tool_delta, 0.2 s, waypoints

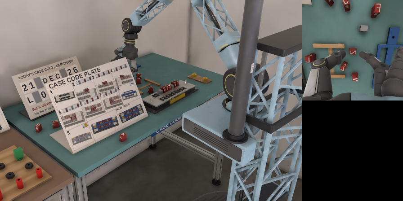R -146 764 1711, -15 98 -15, -71 0 71, 39, tips 0 -33 176, 30 124 158, 0 30 178, -30 125 157. Base. Camera 830, 0 48 88, 100 0 0

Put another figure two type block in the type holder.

R495501519500500500495t500503499i500498502m500494498r500498502 B500500500
